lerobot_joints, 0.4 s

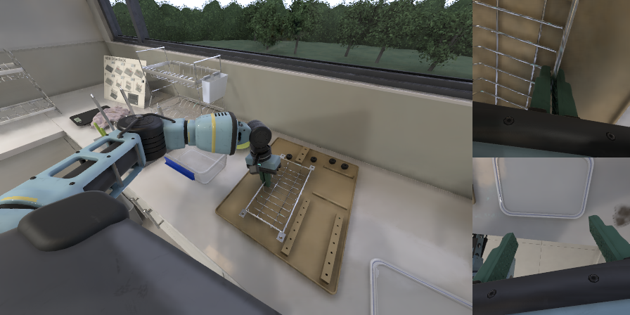R joints 123 79 -73 123 107 -111 36, 354 -381 1107, 0 0 -100, 20 -98 0, 90. L joints 104 29 -92 81 95 -71 -137, 553 99 878, -4 -29 -96, 13 95 -29, 5. Torso joints 438. Base. Head 26 43. Camera 171 37 1354, 65 33 -68, 45 -90 0
{"right_j1.pos": 123.0, "right_j2.pos": 79.0, "right_j3.pos": -72.8, "right_j4.pos": 123.4, "right_j5.pos": 107.4, "right_j6.pos": -111.0, "right_j7.pos": 36.3, "right_grip.pos": 81, "left_j1.pos": 103.9, "left_j2.pos": 28.6, "left_j3.pos": -92.1, "left_j4.pos": 81.4, "left_j5.pos": 95.3, "left_j6.pos": -70.7, "left_j7.pos": -137.1, "left_grip.pos": 4, "t1.pos": 437.6, "forward.pos": 0.0, "left.pos": 0.0, "turn_left.pos": 0.0, "pan.pos": 26.5, "tilt.pos": 43.1}

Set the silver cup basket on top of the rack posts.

{"right_j1.pos": 123.2, "right_j2.pos": 79.0, "right_j3.pos": -72.6, "right_j4.pos": 123.4, "right_j5.pos": 107.6, "right_j6.pos": -111.2, "right_j7.pos": 36.4, "right_grip.pos": 81, "left_j1.pos": 108.6, "left_j2.pos": 29.6, "left_j3.pos": -91.4, "left_j4.pos": 83.6, "left_j5.pos": 98.5, "left_j6.pos": -73.8, "left_j7.pos": -135.5, "left_grip.pos": 0, "t1.pos": 436.2, "forward.pos": 0.0, "left.pos": 0.2, "turn_left.pos": 0.0, "pan.pos": 26.5, "tilt.pos": 43.1}
